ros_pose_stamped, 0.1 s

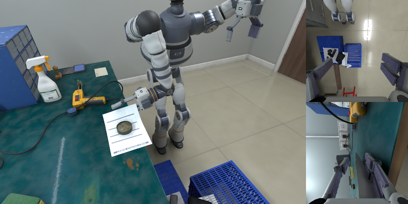R 339 -405 40, -1 -97 -24, 0 24 -97, 44. L 342 167 259, 0 0 -100, 0 100 0, 120. Camera 909 -444 480, -76 26 -59, 35 94 -4
right_pose: {position: {x: 0.3389, y: -0.4047, z: 0.0396}, orientation: {x: -0.001, y: -0.787, z: 0.617, w: 0.003}}
right_gripper: {position: 0.0439}
left_pose: {position: {x: 0.3424, y: 0.1668, z: 0.2590}, orientation: {x: 0.001, y: 1.000, z: 0.000, w: 0.001}}
left_gripper: {position: 0.1200}

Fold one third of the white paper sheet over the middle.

right_pose: {position: {x: 0.3457, y: -0.4053, z: 0.0464}, orientation: {x: 0.002, y: -0.739, z: 0.674, w: -0.001}}
left_pose: {position: {x: 0.3426, y: 0.1671, z: 0.2590}, orientation: {x: 0.001, y: 1.000, z: 0.001, w: 0.001}}
